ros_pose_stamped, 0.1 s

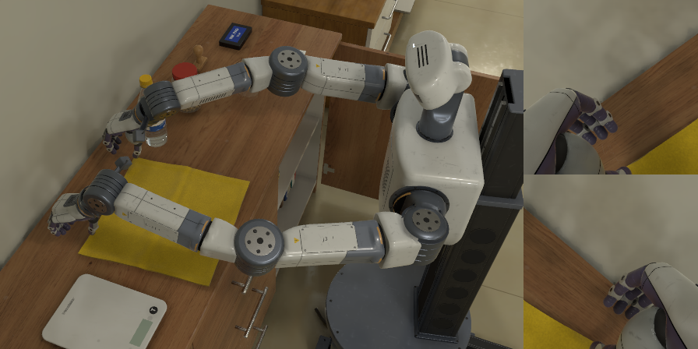R 785 1 866, 8 -1 -100, 99 -10 8, 40, tips 15 19 125, 21 74 125, 4 74 125, -12 75 121, -28 77 109. L 816 244 866, 7 -2 -100, -98 20 -7, 41, tips 15 -19 124, 21 -75 125, 4 -75 125, -13 -75 122, -28 -77 109. Base. Camera 279 1005 1987, 10 -65 -75, -99 -15 0
right_pose: {position: {x: 0.7846, y: 0.0014, z: 0.8662}, orientation: {x: 0.742, y: 0.669, z: 0.027, w: 0.032}}
right_gripper: {position: 0.0405}
right_thumb: {thumb_x: 0.0152, thumb_y: 0.0189, thumb_z: 0.1246}
right_index: {index_x: 0.0212, index_y: 0.0745, index_z: 0.1251}
right_middle: {middle_x: 0.0041, middle_y: 0.0744, middle_z: 0.1254}
right_ring: {ring_x: -0.0123, ring_y: 0.0747, ring_z: 0.1213}
right_little: {little_x: -0.0277, little_y: 0.0767, little_z: 0.1092}
left_pose: {position: {x: 0.8155, y: 0.2443, z: 0.8659}, orientation: {x: -0.632, y: 0.775, z: -0.028, w: 0.020}}
left_gripper: {position: 0.0407}
left_thumb: {thumb_x: 0.0149, thumb_y: -0.0190, thumb_z: 0.1243}
left_index: {index_x: 0.0206, index_y: -0.0747, index_z: 0.1249}
left_middle: {middle_x: 0.0037, middle_y: -0.0748, middle_z: 0.1252}
left_ring: {ring_x: -0.0127, ring_y: -0.0748, ring_z: 0.1217}
left_little: {little_x: -0.0277, little_y: -0.0767, little_z: 0.1089}
base: {forward: 0.0000, left: 0.0000, turn_left: 0.000}

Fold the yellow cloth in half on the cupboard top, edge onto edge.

right_pose: {position: {x: 0.7707, y: -0.0072, z: 0.8641}, orientation: {x: 0.734, y: 0.679, z: -0.002, w: -0.005}}
right_gripper: {position: 0.0408}
right_thumb: {thumb_x: 0.0151, thumb_y: 0.0190, thumb_z: 0.1247}
right_index: {index_x: 0.0212, index_y: 0.0745, index_z: 0.1258}
right_middle: {middle_x: 0.0041, middle_y: 0.0749, middle_z: 0.1255}
right_ring: {ring_x: -0.0122, ring_y: 0.0745, ring_z: 0.1211}
right_little: {little_x: -0.0284, little_y: 0.0764, little_z: 0.1096}
left_pose: {position: {x: 0.8050, y: 0.2526, z: 0.8639}, orientation: {x: -0.655, y: 0.755, z: 0.005, w: -0.004}}
left_thumb: {thumb_x: 0.0148, thumb_y: -0.0191, thumb_z: 0.1243}
left_index: {index_x: 0.0206, index_y: -0.0753, index_z: 0.1255}
left_middle: {middle_x: 0.0044, middle_y: -0.0752, middle_z: 0.1252}
left_ring: {ring_x: -0.0122, ring_y: -0.0745, ring_z: 0.1214}
left_little: {little_x: -0.0276, little_y: -0.0768, little_z: 0.1089}
base: {forward: -0.0001, left: 0.0001, turn_left: 0.000}
